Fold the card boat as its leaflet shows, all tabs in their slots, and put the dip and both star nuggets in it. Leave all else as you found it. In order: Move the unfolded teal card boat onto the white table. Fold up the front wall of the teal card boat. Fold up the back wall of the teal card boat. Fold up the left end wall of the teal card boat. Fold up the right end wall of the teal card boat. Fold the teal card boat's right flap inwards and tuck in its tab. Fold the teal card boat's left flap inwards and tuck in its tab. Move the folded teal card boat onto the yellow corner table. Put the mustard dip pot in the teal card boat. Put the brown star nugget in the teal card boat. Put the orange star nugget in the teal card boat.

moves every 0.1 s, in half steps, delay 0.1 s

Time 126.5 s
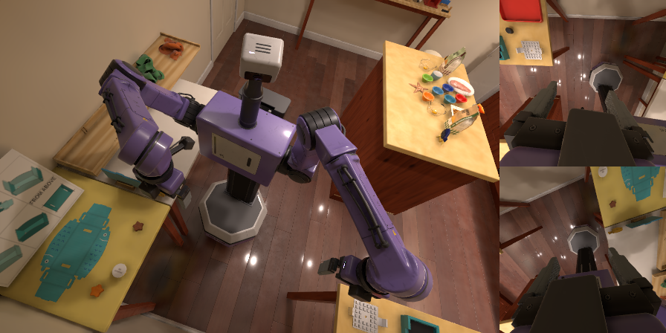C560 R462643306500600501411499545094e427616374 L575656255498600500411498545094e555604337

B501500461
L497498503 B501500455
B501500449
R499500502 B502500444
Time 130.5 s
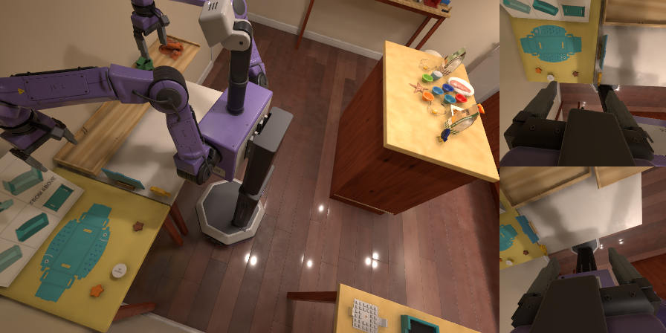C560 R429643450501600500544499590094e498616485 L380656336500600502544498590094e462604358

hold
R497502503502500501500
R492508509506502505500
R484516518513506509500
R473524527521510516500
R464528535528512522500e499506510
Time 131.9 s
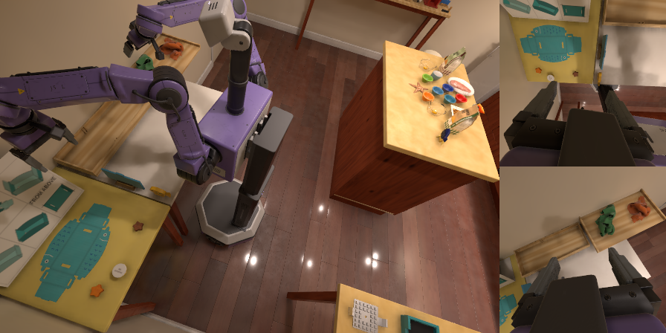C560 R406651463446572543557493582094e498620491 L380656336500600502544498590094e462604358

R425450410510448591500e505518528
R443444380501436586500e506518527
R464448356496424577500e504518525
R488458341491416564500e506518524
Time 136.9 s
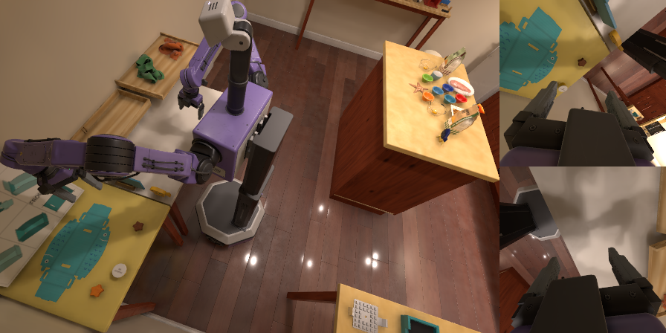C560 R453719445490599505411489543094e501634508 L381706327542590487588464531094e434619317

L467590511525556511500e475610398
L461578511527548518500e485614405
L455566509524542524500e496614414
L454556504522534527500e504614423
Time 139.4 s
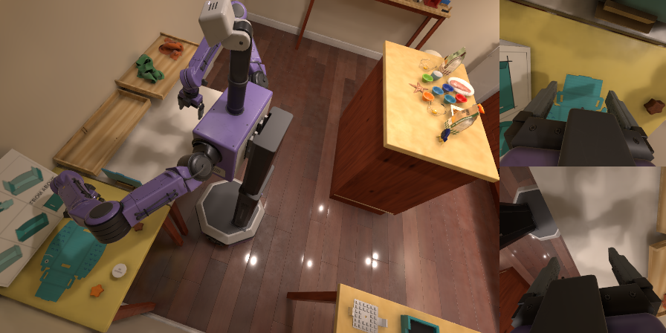C560 R452719445490599505411489543094e501634508 L364760335503600500597497475094e423663292

L503538503
L502520501
L502510501
hold
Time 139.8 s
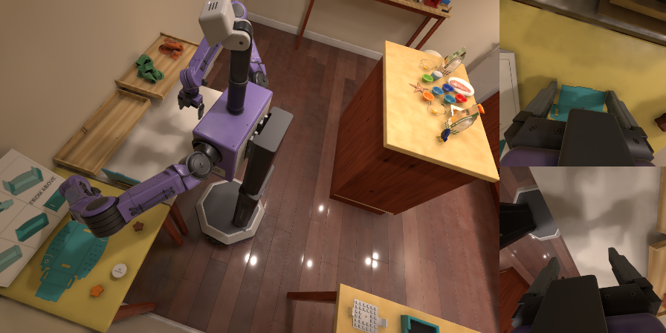C560 R453719445490599505411489543094e501634508 L364768335502600500597498475094e420664295

L500506500500500500500
hold
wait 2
L503506500500500500490
hold
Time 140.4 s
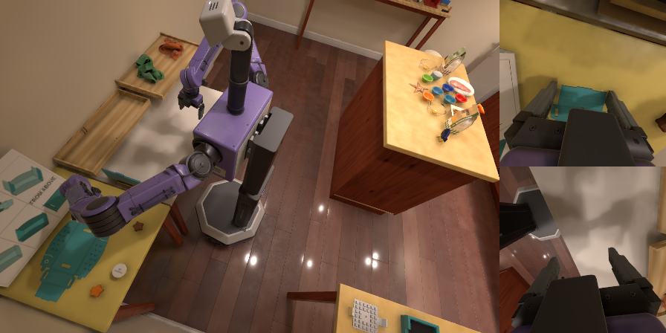C560 R453719445490599505411489543094e501634508 L364768335502600500597498475094e420664295

hold
hold
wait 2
R494506492500500500460 L503502500
R488514484500500500460 L503494500
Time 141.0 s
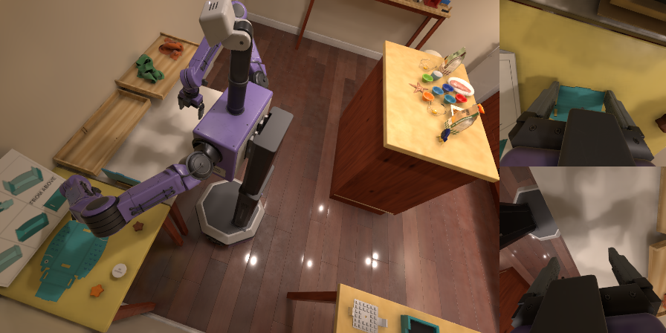C560 R453719445490599505411489543094e501634508 L364768335502600500597498475088e420664295

R475532470500500500460 L503476500
R466550457500500500480 L502454501
R468570445e410522451 L502424504
R479580436e407528442 L503400505
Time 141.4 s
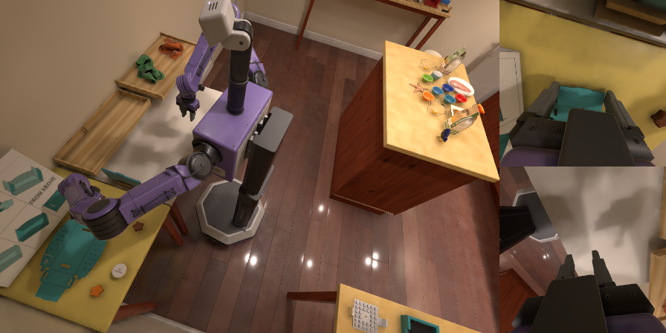C560 R448725440490599506411489543035e494634504 L365763336502600500597498475088e422664293

R498588432e411532438 L503378505e539496465
R518592431e418534433 L508364507
R531594437e425538434 L506360508
R533590447e435540440 L505360510
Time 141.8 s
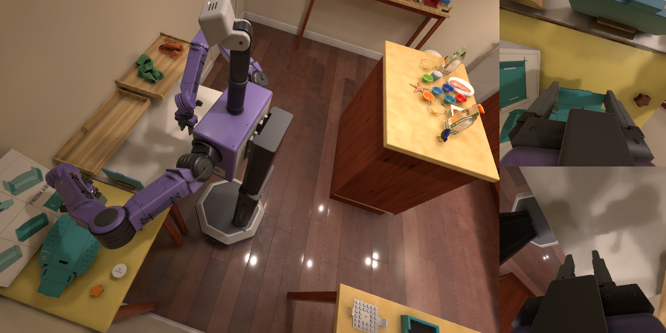C560 R448740429491599506411489543035e478639493 L365744337501600500597499475087e428663288

R524572460e452534452 L514362512e518488489
R515550473e467526465 L523362513e516502488
R509526484e482516481 L532360515e512508489
L535356515e507498495
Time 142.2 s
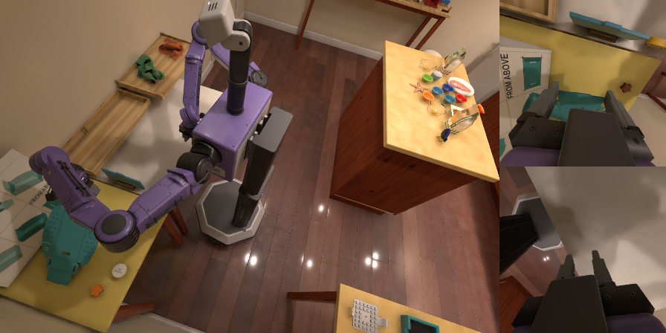C560 R452751422490599506411489543035e469645485 L367721339502600500597499475087e432662285

R503504497 L536356516e502488501
L538356517e498480506
L538360515e496468510
L536364516e495456514
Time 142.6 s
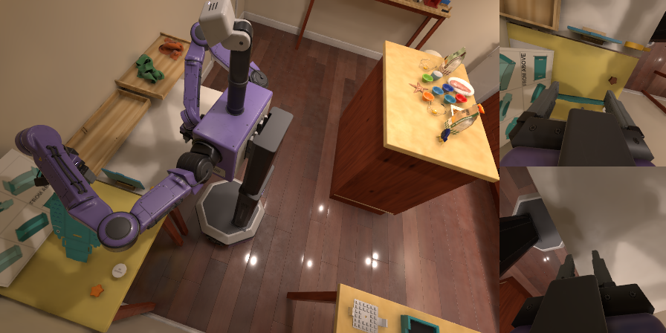C560 R452752422490599505411489543035e468646484 L374697341502600500597499475087e433662284

L537370527
L538376544
L541388568
L543400588
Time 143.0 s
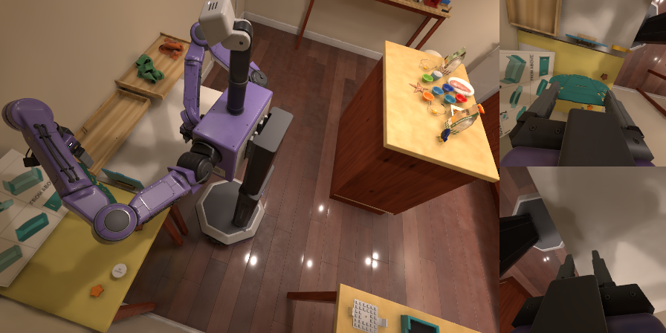C560 R452752421490599505411489543035e468646484 L380676346502600500597498475087e432653287

L545416603
L546426612
L498502496500500500500
hold
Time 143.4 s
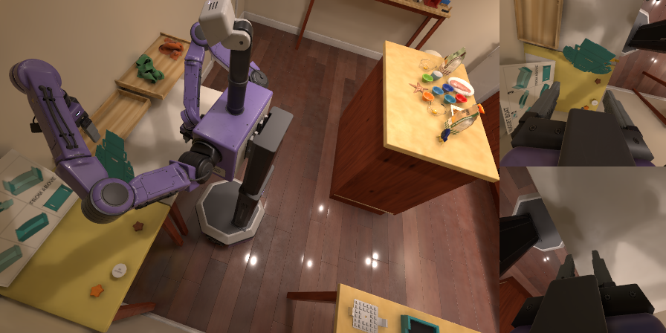C560 R452752422490599505411489543035e468646484 L387662362502600499597498475084e432637297

hold
hold
hold
hold
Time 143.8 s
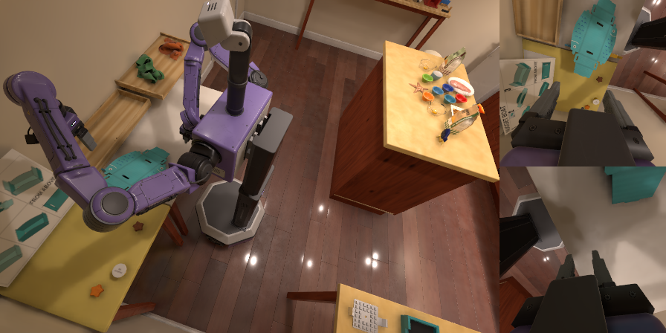C560 R452752421490599506411489543035e468646484 L383667354502600500597498475084e433640294

hold
hold
L498502496
hold
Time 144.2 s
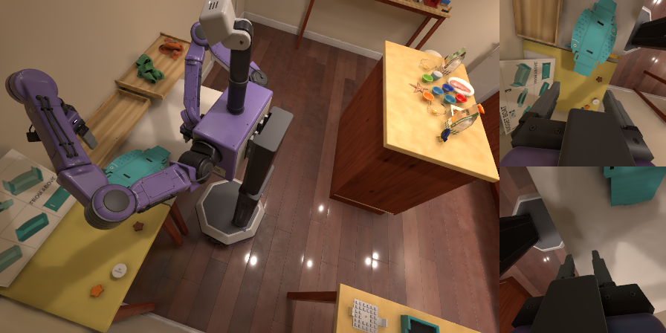C560 R452752422490599505411489543035e468646484 L384666355502600499597498475084e433640294

R502500504 L505504507500500500510
R506500511 L510512519e492508501
R514502520 L519528536
R522502533 L530548553
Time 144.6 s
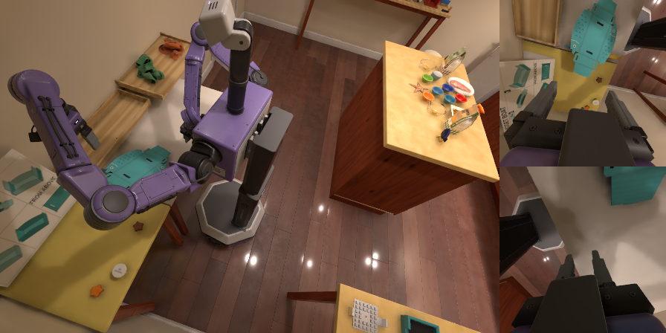C560 R453752423490599505411489543035e468646484 L385668357502600499597498475094e433641294

R532502549 L542564574
R543500567e542490558 L551574593
R547498573e551492566 L556576605
R544500571500502500500 L557578611
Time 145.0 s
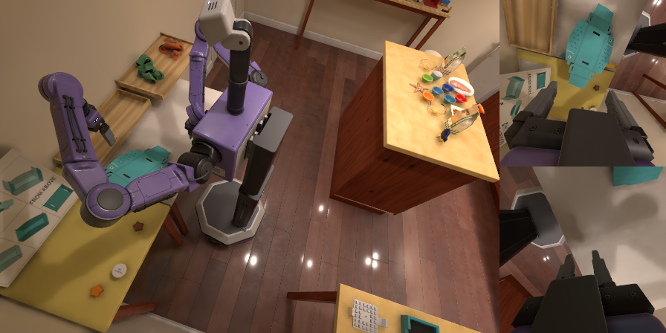C560 R458752431490599505411489543035e472644490 L391678369502600499597498475094e430641296

R535500554 L555578610
R522502538 L552580607e460484564
R513500522 L551582603e459488571
L550584600503502500500e458492575
